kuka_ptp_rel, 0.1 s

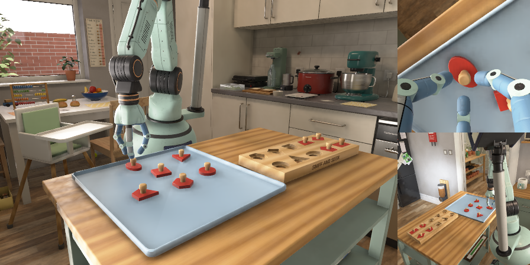R joints 49 17 125 10 34 -86, 242 -293 939, 0 0 -100, 87 49 0, 33, tips 0 -24 147, 21 12 147, -21 12 147. Torso joints 280. Base. Camera 1022 -637 1224, -76 59 -26, 61 79 0

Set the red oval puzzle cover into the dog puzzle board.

PTP_REL {A1 -0.09, A2 0.78, A3 -0.09, A4 0.17, A5 -0.67, A6 -0.12}
GRIP(33.2)
